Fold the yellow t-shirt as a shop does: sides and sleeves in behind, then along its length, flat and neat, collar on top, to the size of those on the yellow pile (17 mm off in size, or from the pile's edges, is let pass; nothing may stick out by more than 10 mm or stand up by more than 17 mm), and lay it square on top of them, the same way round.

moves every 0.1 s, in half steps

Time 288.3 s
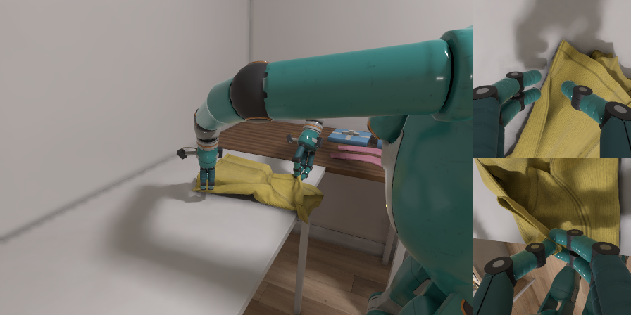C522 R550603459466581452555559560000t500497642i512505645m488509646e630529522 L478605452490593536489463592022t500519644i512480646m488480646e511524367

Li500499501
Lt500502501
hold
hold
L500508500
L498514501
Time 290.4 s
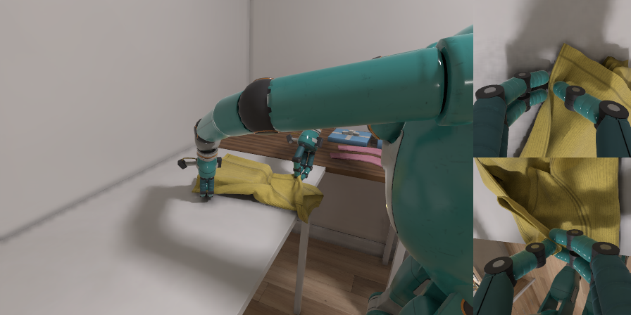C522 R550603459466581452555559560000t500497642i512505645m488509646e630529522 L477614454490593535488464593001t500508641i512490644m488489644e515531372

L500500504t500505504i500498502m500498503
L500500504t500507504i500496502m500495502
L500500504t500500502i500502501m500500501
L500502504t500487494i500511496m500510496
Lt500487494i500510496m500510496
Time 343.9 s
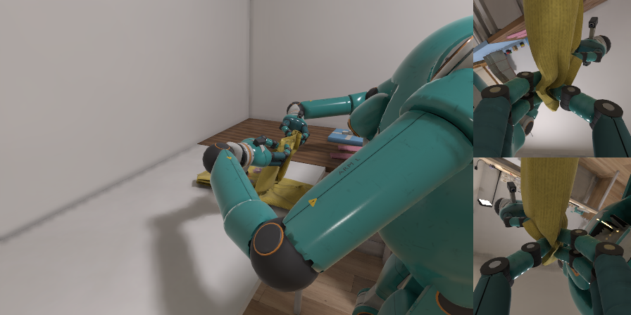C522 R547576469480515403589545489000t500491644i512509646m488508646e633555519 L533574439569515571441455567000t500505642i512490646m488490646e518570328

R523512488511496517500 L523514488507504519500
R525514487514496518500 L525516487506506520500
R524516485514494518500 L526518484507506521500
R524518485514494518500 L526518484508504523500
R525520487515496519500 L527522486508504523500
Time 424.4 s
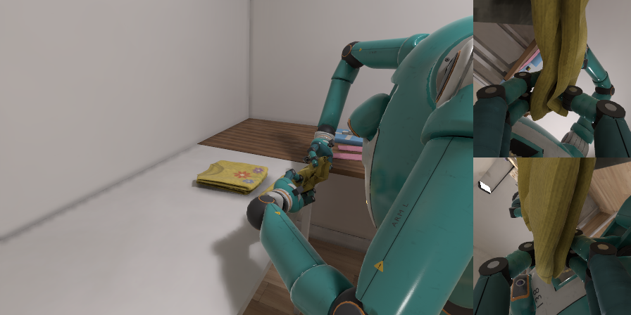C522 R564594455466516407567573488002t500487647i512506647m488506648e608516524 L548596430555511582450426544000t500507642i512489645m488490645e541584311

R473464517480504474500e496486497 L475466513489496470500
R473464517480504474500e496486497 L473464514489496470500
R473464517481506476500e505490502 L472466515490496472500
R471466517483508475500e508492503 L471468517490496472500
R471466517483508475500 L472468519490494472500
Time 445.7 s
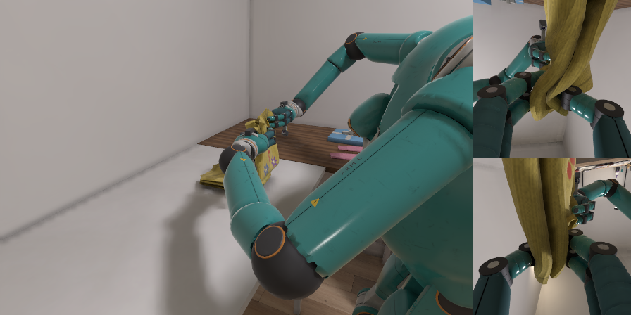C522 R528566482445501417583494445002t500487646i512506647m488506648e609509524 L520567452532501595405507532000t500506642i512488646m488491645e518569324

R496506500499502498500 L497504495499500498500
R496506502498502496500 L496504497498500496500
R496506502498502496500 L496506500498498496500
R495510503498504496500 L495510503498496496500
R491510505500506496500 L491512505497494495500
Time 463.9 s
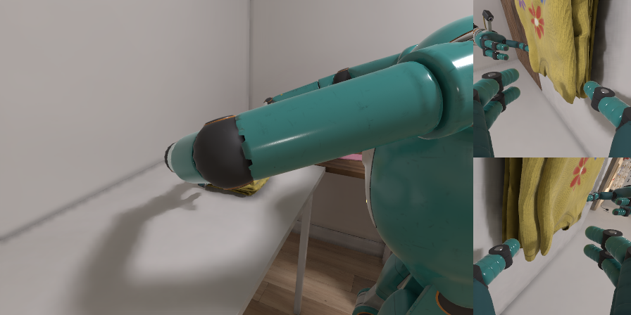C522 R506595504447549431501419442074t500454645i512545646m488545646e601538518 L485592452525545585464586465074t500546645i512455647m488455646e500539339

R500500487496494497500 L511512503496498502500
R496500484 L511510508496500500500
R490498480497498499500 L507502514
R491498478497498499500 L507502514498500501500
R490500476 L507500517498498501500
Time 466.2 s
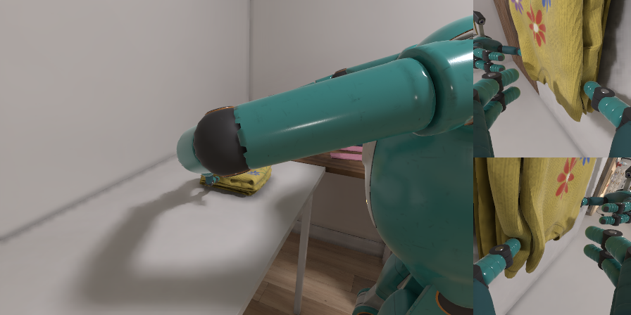C522 R504594495451548427502417444074t500454645i512545646m488545646e599539517 L490595458523549584463584461074t500546645i512455647m488455646e499537344

R518500527 L493500481
R519498524 L495500482
R521498518 L502500486
R520500512 L507500487
R522502507501500502500 L512500485501500502500
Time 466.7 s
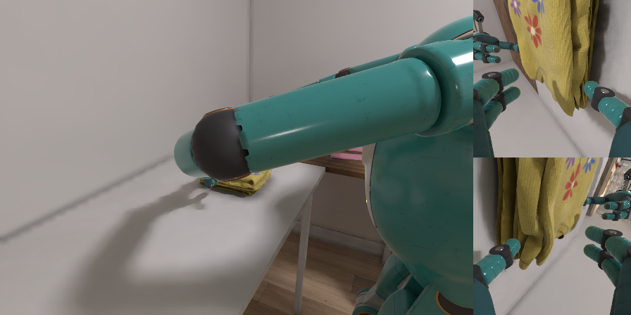C522 R509594501451548427502417444074t500454645i512545646m488545646e603538519 L489595453523549584463584461074t500546645i512455647m488455646e499537340

R526500502 L519502484
R529500496501500502500 L521502484501500502500
R530502493502500504500 L519500485502500504500
R529502491 L519500488
R522500491499500503500 L516500492501500502500
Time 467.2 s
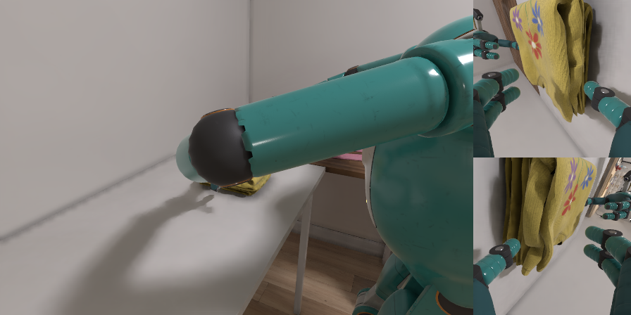C522 R517594500449548428504418443074t500454645i512545646m488545646e612537523 L495595450522549585461584462074t500546645i512455647m488455646e499536334

R512500494 L511500494
hold
hold
hold
R498502496 L504500503
R496502493 L509502504
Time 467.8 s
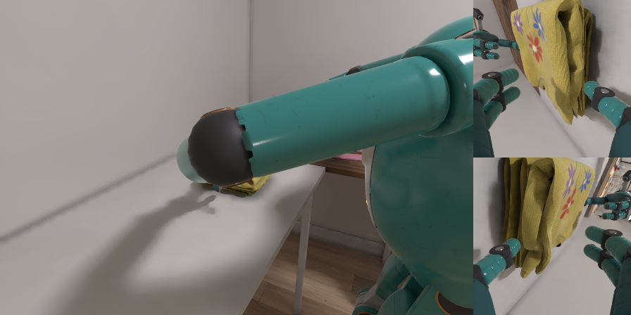C522 R518595499449547428504418443074t500454645i512545646m488545646e614537523 L496595449522549585461584462074t500546645i512455647m488455646e499536334

R496502488 L513502507
R497502486 L514500509
R496504484 L513500511
R493504483 L513502511
R492504484 L511502512
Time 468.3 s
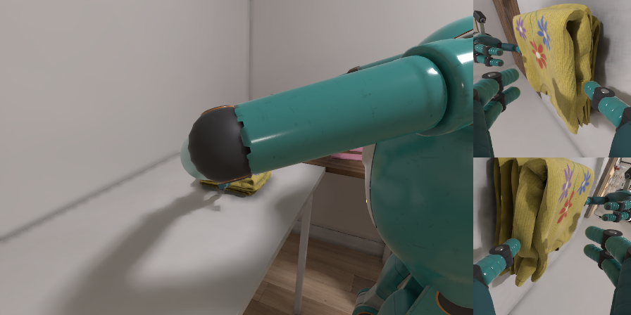C522 R516595494449547428504418443074t500454645i512545646m488545646e613537523 L500595452522549585461584462074t500546645i512455647m488455646e499535336

R491500487 L509502513
R493500486 L507502514
R493502486 L506500512
R494502488 L507500510
R494500489 L506500508
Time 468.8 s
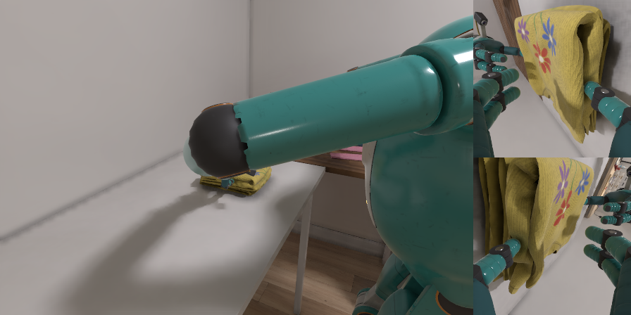C522 R514596491449547428504418443074t500454645i512545646m488545646e612538522 L502596455522549585461584462074t500546645i512455647m488455646e499535339

R496500493 L505500504
Rt500499500
L501500502
hold
hold
hold
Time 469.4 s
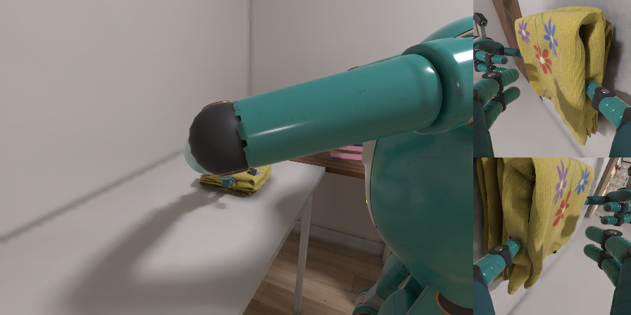C522 R514596491449547428504418443074t500454645i512545646m488545646e611537522 L502595455522549584461584462074t500547645i512455647m488455646e499535339

Rt500500501
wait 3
Lt500499501
hold
hold
Rt500500499
hold
hold
R503500505 L497500495t500500499
R510498515 L495498487
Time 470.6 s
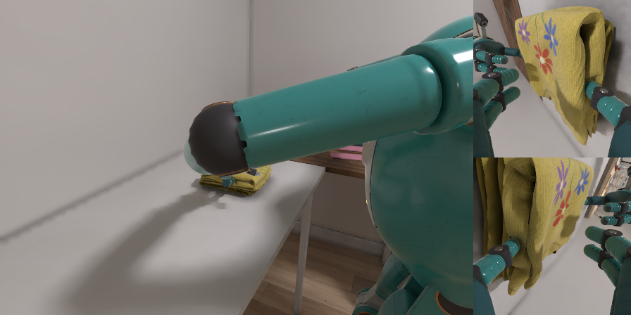C522 R514596491449547428504418443074t500454645i512545646m488545646e611538522 L502595455522549585461584462073t500545646i512455647m488455646e499535339

R516498523 L494498480
R521498523 L495498478t500501500
R524500519 L499500480
R524500512 L503500485
R525500505 L510500488
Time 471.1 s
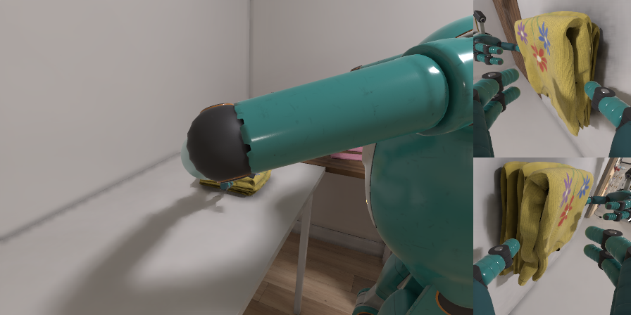C522 R520596496449547428504418443074t500454645i512545646m488545646e616537524 L501595450522549585461584462074t500546645i512455647m488455646e499534334

R527496500501500502500 L513500486
R529496496 L518500486
R532498492 L521500484501500502500
R535500489 L523500484
R536500486501500502500 L523500484
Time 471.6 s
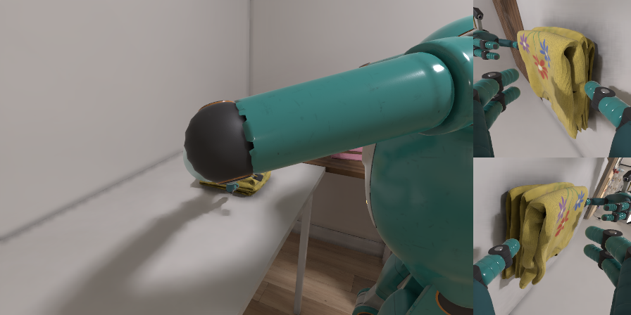C522 R527595495449547428505418443074t500454645i512545646m488545646e624534526 L505595447521548585460584462074t500546645i512455647m488455646e499533330

R532500488 L525500487
R528500488 L523500488501500502500
R519500493 L514500493
hold
hold
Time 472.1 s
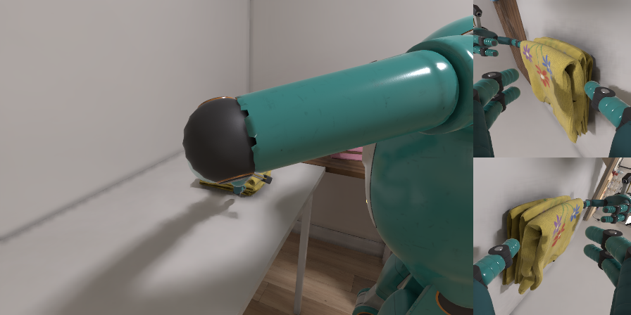C522 R534595492448547429505418442074t500454645i512545646m488545646e630533527 L511595444521548585460583463074t500546645i512455647m488455646e499531328

L500500500
hold
Rt500505500i500495500m500495500 Lt500495500i500505500m500505500
R501504506498498501500t500506500i500496500m500496500 L497504495502502499500
R504508512496498500500t500501500i500499500m500499500 L494508489504502498500t500490500i500510500m500511500
R505512513493498499500t500505500i500495500m500495500 L494512485503502496500t500496500i500503500m500503500
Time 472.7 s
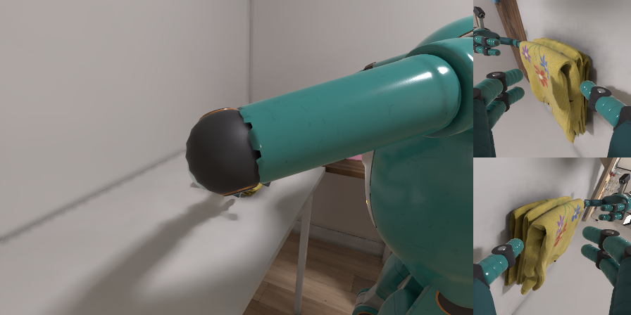C522 R535596494449545427506417444067t500458645i512542646m488542646e630534526 L510596442522547586460584464061t500540646i512462647m488462646e500534326

R504512516494498501500t500510500i500489500m500489500 L495510487504502495500t500499500
R503512514494498501500t500512500i500488500m500488500 L495510487506500495500t500494500i500507500m500506500e517542476
R501514511493498499500t500512500i500488500m500488500 L496512488506500495500t500488500i500512500m500512500e518542479
R500514509493498499500t500511500i500488500m500488500 L497512490505502497500i500512500e517538485
R501510506493498499500t500511500i500488500m500488500 L499510494505502497500t500488500i500512500m500512500e517534489
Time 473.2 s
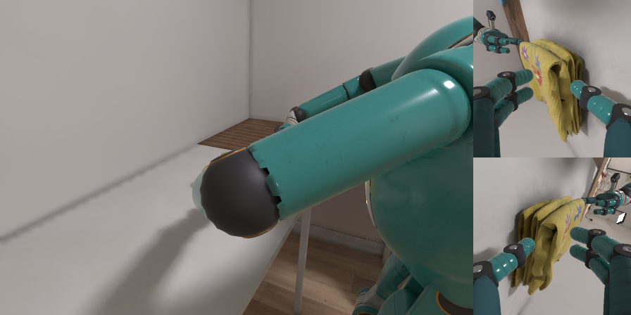C522 R535599497450540423507414450036t500473645i512526647m488526646e627539525 L509599439525542587463587469040t500529646i512472647m488472647e504543321

R502514504493498499500t500511500i500488500m500488500 L500516496506502495500t500488500i500512500m500512500e516534492
R498512501494498501500t500504499i500497499m500497499 L499512498506502495500t500488500i500512500m500512500e515530494
R499512498494498501500t500500501i500499500m500499500 L500512500504502495500t500494500i500505500m500505500
R497508495494498501500t500504500i500495500m500495500 L502508504505500497500t500493497i500506498m500505498
R495508491494498501500t500503501i500495501 L505508509505500497500t500495500i500505500m500504500
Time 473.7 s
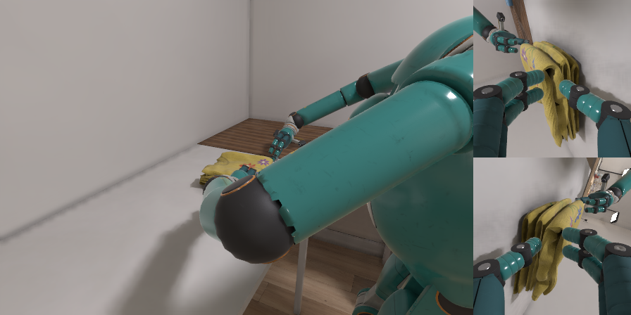C522 R535602496452536420508411455023t500479646i512519646m488519646e625543523 L509601439528537589466590473016t500517645i512483647m488483646e508551320

R494508489496498500500t500505500m500496500 L506510511504502495500m500504500
R494506489496500500500t500505500i500495500m500495500 L506508511i500503501
R494504489t500505500i500495500m500495500 L505506509502500499500t500498500i500503500m500504500
Rt500505500 L503502505502500499500t500497499i500503499m500502500
Rt500505498i500495498m500496499 Lt500499500i500501500m500500501
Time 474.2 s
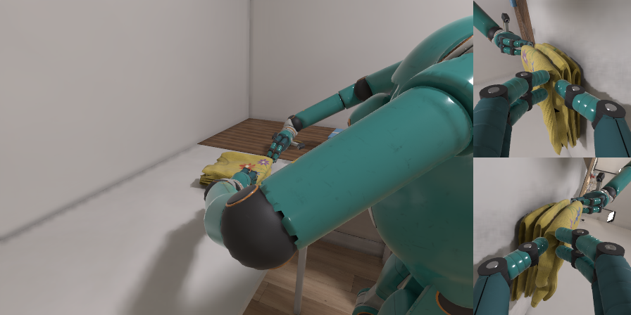C522 R534603494452533419509410458007t500487646i512512647m488511647e623545522 L510603441529534589468592476006t500512645i512489647m488488646e509555322

Rt500501500i500498500m500499500 Lt500498500i500502500m500501500
Lt500495498i500504498m500504498
R499502498t500499501 Lt500500501i500501500m500503500
R499502498498498501500 L501502502502500499500t500501500
R498504496 L502502504504500498500t500503501m500500501
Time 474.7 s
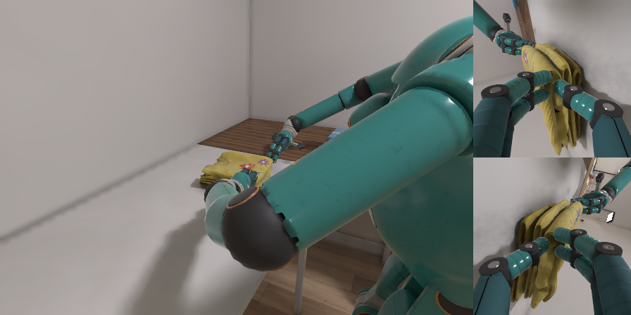C522 R534603494452532418509409459005t500488645i512510647m488510646e623546522 L510603441530533590468592477002t500510645i512491646m488490646e510556322

R497504495496500502500 L503504505505502497500
R497502495496500502500 L501502506505502497500
R499502494496498500500 L504502507505500497500
R497502495496498502500 L504502507508500498500
R497502495 L503504505
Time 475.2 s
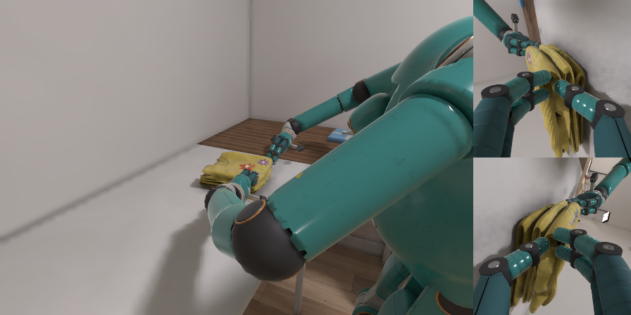C522 R533604492453529417511408462004t500488646i512510647m488510646e621548521 L511604443531527591470594482004t500511645i512490646m488490647e512561323

R498502496498500501500 L502502504504502498500
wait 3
L500500500
hold
R504498507 L496498497
R508496516502500499500t500499500i500501500m500501500 L493498490i500499500m500499500
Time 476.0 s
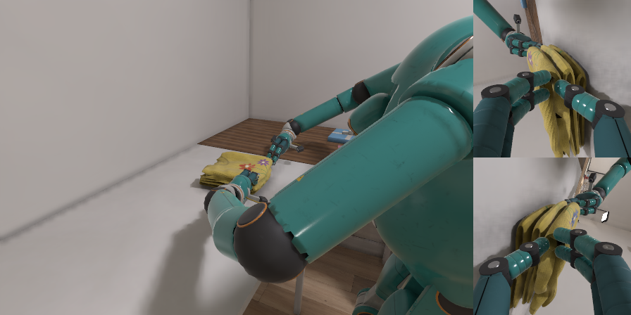C522 R533604492453528417511408462004t500488646i512510647m488510646e621548521 L511604443532526591471594484004t500511645i512490646m488490647e513562323

R511492521504500498500 L492496484498498501500
R510490520505502497500i500502500 L491494482496498502500t500502500i500498500m500498500
R502486512505502497500t500497500i500504500m500503500 L493492486495500503500
R495482507506502499500t500499500i500502500m500501500 L495490491495500503500i500498500
R488476504508502498500t500492500i500508500m500508500e501468511 L498486496495498503500t500505500i500495500m500495500
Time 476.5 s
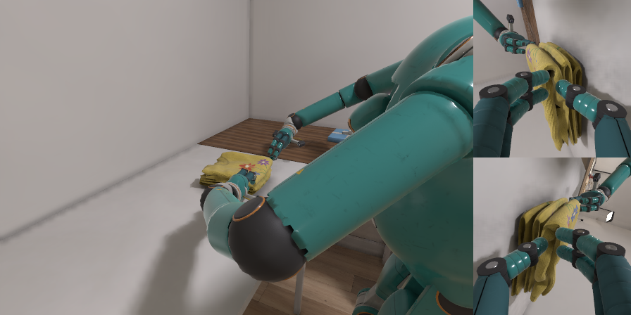C522 R534601496452533419509410458009t500486646i512513647m488512646e623544523 L509602440531529590469593480007t500513645i512489646m488488647e511558320

R484470508510504497500t500498500i500501500m500502500 L497478499493498504500t500502500i500498500m500498500
R478464509510504497500t500491500i500509500m500509500 L496474500491498505500t500509500i500491500m500490500
R475464508510502497500t500496500i500504500m500504500 L494470501489498506500t500502500i500498500m500498500
R472468508510502497500t500491500i500510500m500509500 L495470503489498506500t500509500i500491500m500491500
R473472509507502496500t500495500i500505500m500505500 L494468505489498506500t500504500i500497500m500497500
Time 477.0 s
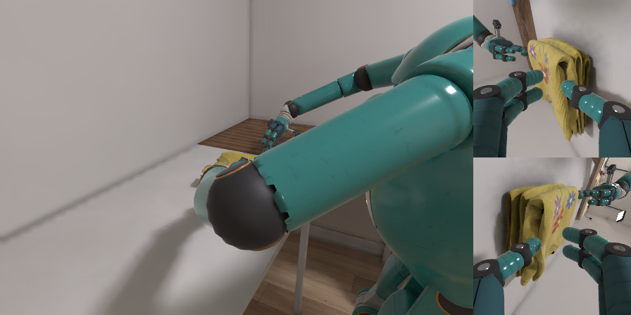C522 R529593498451541423506413451024t500479646i512520647m488520647e622535525 L508596440528537589466590473020t500519646i512482646m488482647e505546320

R472474508505502497500t500492500i500508500m500508500 L497472506491498505500t500509500i500490500m500490500
R470472502504502498500t500495500i500504500m500504500 L497474508493498504500t500505500i500496500m500496500
R467476497504502498500t500492500i500508500m500509500 L497478511493498504500t500508500i500491500m500491500
R468480494504502498500t500496500i500504500m500504500 L496478513495500503500t500504500i500496500m500496500
R467480493504500500500t500493500i500509500m500509500 L497480515495500503500t500508500i500491500m500491500
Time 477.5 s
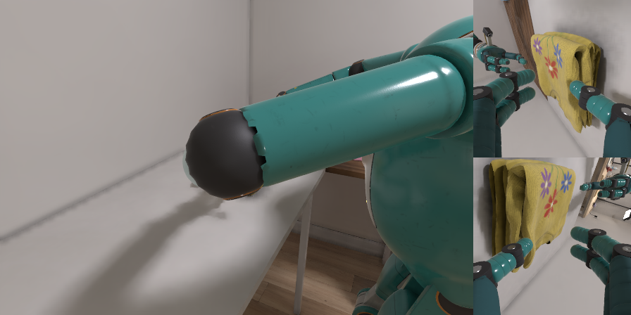C522 R521586499451545426503416447043t500469646i512529647m488529647e616531525 L507589442524545586463586466039t500529646i512473647m488473647e500533324

R467482492504500500500t500497500i500502500m500502500 L498482517496498505500t500504500i500497500m500497500
R467484493t500492500i500509500m500509500 L499482519497498504500t500508500i500491500m500491500
R469488492502502499500t500499500i500501500m500501500 L499484519496500502500t500502500i500498500m500498500
R473490492t500492500i500509500m500509500 L498488517t500508500i500491500m500491500
R477490494t500492500i500509500m500509500 L498488514498500501500t500510500i500490500m500490500
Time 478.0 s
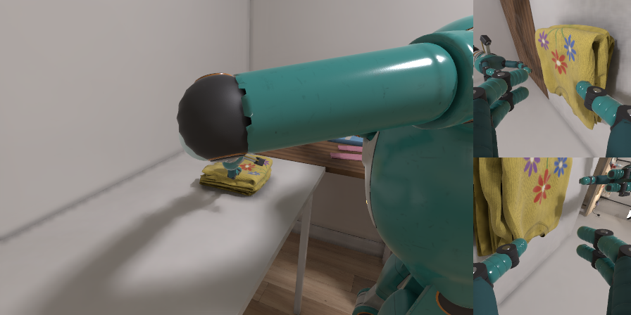C522 R511582497450547427502417444057t500462646i512536647m488537647e609530523 L506584447523548585461584463055t500537646i512465647m488465647e498525330

R484494495 L500492509i500490500
hold
L500500500
hold
hold
R494502497
